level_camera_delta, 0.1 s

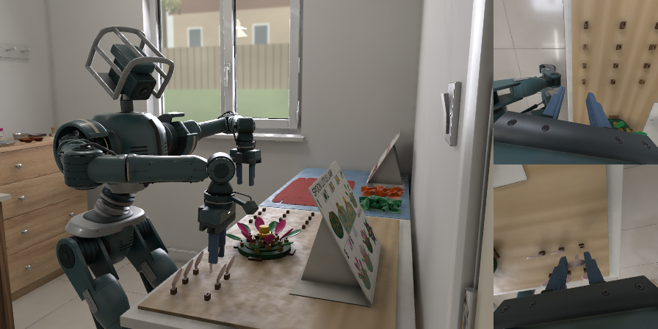R -72 380 957, -6 100 2, -30 0 -95, 31. L -6 338 1575, 0 100 0, 84 0 -54, 41. Base. Camera 496, 0 17 99, 100 0 0

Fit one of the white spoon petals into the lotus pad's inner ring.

R523478545500491499495 L500500500 B500500500
